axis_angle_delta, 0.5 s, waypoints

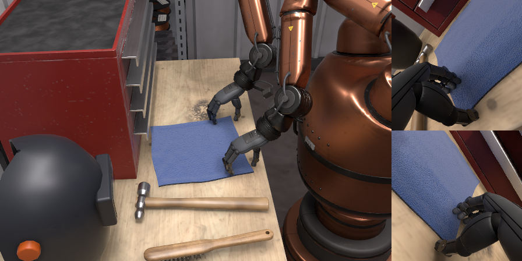R 397 -101 13, 2 0 -100, 99 16 2, 50, tips 13 8 104, 18 71 105, 3 71 105, -10 71 102. L 371 95 13, 3 1 -100, -99 -16 -3, 49, tips 13 -8 105, 17 -70 105, 3 -70 105, -10 -71 102. Camera 491 863 732, 0 -79 -62, -100 3 -3

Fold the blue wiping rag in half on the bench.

right position: 0.0 0.0 -0.2; rotation: 0.22 0.96 -0.17 0.2; gripper: 3.9; thumb: 0.0 0.5 0.0; index: 0.0 -0.6 0.0; middle: 0.0 -0.5 0.0; ring: 0.0 -0.5 0.0
left position: -0.1 0.0 -0.2; rotation: 0.13 0.99 -0.07 0.5; gripper: 3.9; thumb: 0.0 -0.5 0.0; index: 0.0 0.5 0.0; middle: 0.0 0.5 0.0; ring: 0.0 0.5 0.0
